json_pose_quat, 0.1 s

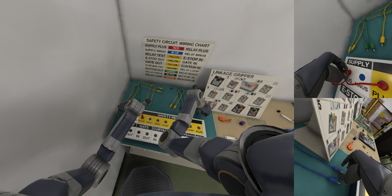R 428 -474 34, 8 -3 -100, -35 -94 0, 12, tips 15 28 124, 15 66 125, 6 44 74, -10 40 66, -22 39 60. L 498 45 77, -2 15 -99, -92 -38 -4, 0, tips 14 -39 124, 25 -53 126, 6 -53 124, -10 -41 59, -21 -40 54. Base. Head -11 52. Camera 104 -17 708, 61 -12 -78, -19 -98 0
{"right": {"position": [0.428, -0.474, 0.034], "rotation": [0.008, 0.983, -0.177, 0.041], "gripper": 0.012, "thumb": [0.015, 0.028, 0.124], "index": [0.015, 0.066, 0.125], "middle": [0.006, 0.044, 0.074], "ring": [-0.010, 0.040, 0.066], "little": [-0.022, 0.039, 0.060]}, "left": {"position": [0.498, 0.045, 0.077], "rotation": [0.059, -0.829, 0.554, 0.050], "gripper": 0.000, "thumb": [0.014, -0.039, 0.124], "index": [0.025, -0.053, 0.126], "middle": [0.006, -0.053, 0.124], "ring": [-0.010, -0.041, 0.059], "little": [-0.021, -0.040, 0.054]}, "base": [0.000, 0.000, 0.000], "head": [-0.192, 0.899]}

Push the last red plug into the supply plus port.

{"right": {"position": [0.429, -0.474, 0.034], "rotation": [0.008, 0.983, -0.177, 0.040], "gripper": 0.011, "middle": [0.007, 0.044, 0.074], "little": [-0.021, 0.039, 0.060]}, "left": {"position": [0.495, 0.048, 0.063], "rotation": [0.055, -0.829, 0.553, 0.060], "thumb": [0.016, -0.046, 0.122], "index": [0.023, -0.048, 0.124], "middle": [0.006, -0.051, 0.123]}, "head": [-0.190, 0.898]}
